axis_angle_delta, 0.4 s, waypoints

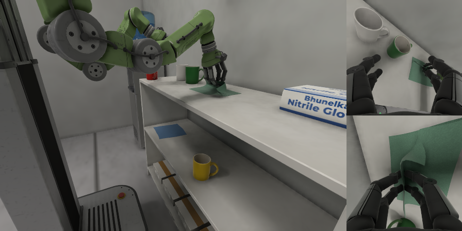R 626 -54 887, 37 0 -93, -93 -1 -37, 0, tips 18 -8 148, 18 8 148, -18 6 148, -18 -7 148. L 520 179 1012, 74 -19 -64, 26 -80 54, 104, tips 18 60 147, 18 -59 147, -18 -60 147, -18 60 147. Camera 124 -648 1018, 39 85 -36, 91 -42 -2

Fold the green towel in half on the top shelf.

right position: 0.6 0.0 -0.1; gripper: 2.1; thumb: 0.0 -1.4 -0.1; index: 0.0 1.4 -0.2; middle: 0.0 1.7 -0.1; ring: 0.0 -1.5 -0.2
left position: 0.0 0.0 0.0; gripper: 10.4; thumb: 0.0 0.0 0.0; index: 0.0 -0.1 0.0; middle: 0.0 0.0 0.0; ring: 0.0 0.1 0.0
